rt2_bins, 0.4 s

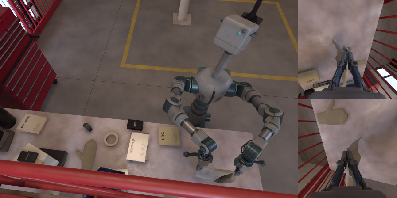R 667 -106 601, 29 0 -96, -96 -1 -29, 2. L 668 106 605, 29 -1 -96, 96 0 29, 2. Base. Camera 940 -355 1727, -53 -7 -84, -12 99 -1

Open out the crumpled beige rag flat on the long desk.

0 128 128 128 128 128 128 255 128 128 128 128 128 128 254 128 128 128
